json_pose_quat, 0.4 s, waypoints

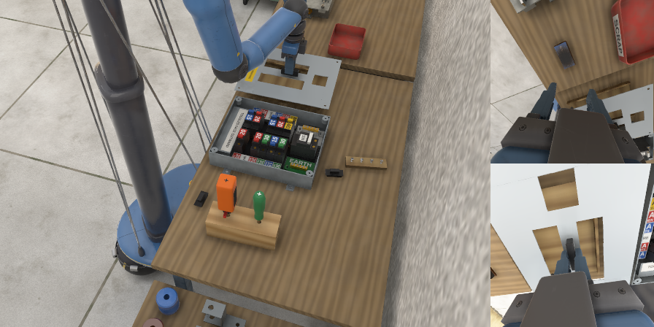R 437 -5 98, 0 0 -100, -63 -78 0, 14. L 555 217 166, 0 0 -100, 29 -96 0, 60. Base. Camera -172 -1092 1102, 24 58 -78, 93 -38 0
{"right": {"position": [0.437, -0.005, 0.098], "rotation": [0.001, -0.942, 0.335, 0.000], "gripper": 0.014}, "left": {"position": [0.555, 0.217, 0.166], "rotation": [0.001, 0.989, 0.146, 0.000], "gripper": 0.060}, "base": [0.000, 0.000, 0.000]}

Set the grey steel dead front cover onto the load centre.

{"right": {"position": [0.348, -0.131, 0.127], "rotation": [0.002, -0.941, 0.339, -0.004], "gripper": 0.000}, "left": {"position": [0.554, 0.217, 0.166], "rotation": [0.000, 0.989, 0.146, 0.000]}}
